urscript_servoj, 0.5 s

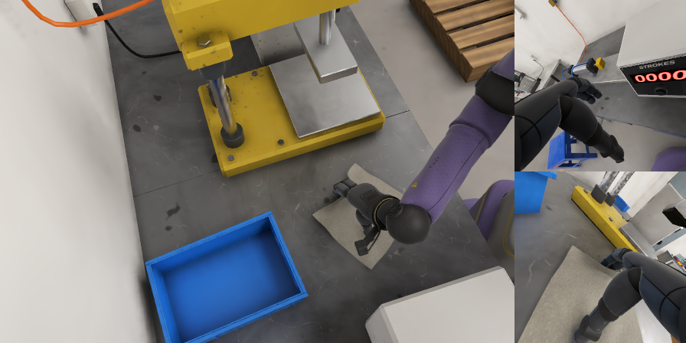R joints -1 10 10 84 -26 -100 113, 273 -477 12, -3 -5 -100, -57 -82 6, 83, tips 17 -22 99, 26 98 103, 7 98 103. L joints 32 1 -65 110 -1 -109 65, 353 -41 226, -8 0 -100, -100 0 8, 83, tips 17 11 104, 26 -92 107, 7 -92 107. Torso joints 499. Camera 618 -421 868, -35 -30 -89, -48 87 -11
servoj([-0.0240, 0.1828, 0.1815, 1.4665, -0.4578, -1.7375, 1.9696]) # right
rq_move(0) # right
set_thumb([0.017, -0.022, 0.099]) # right
set_index([0.026, 0.098, 0.103]) # right
set_middle([0.007, 0.098, 0.103]) # right
servoj([0.5633, 0.0116, -1.1358, 1.9222, -0.0257, -1.8954, 1.1293]) # left
rq_move(0) # left
set_thumb([0.017, 0.011, 0.104]) # left
set_index([0.026, -0.092, 0.107]) # left
set_middle([0.007, -0.092, 0.107]) # left
set_torso([0.499])

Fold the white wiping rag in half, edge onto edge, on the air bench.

servoj([-0.0382, 0.1965, 0.2044, 1.4377, -0.4372, -1.6889, 1.9681]) # right
set_thumb([0.016, -0.031, 0.089]) # right
set_index([0.026, 0.110, 0.094]) # right
set_middle([0.007, 0.110, 0.094]) # right
